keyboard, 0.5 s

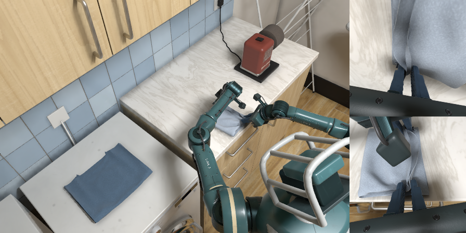R 259 1140 913, -55 74 38, 56 0 83, 14. L 139 1145 1016, -26 89 38, -70 10 -71, 14. Camera 2069, -5 77 64, 100 7 0

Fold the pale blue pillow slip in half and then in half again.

R> d10 w9 z12 L> d9 f2 w14 i1 q1 j1 z10
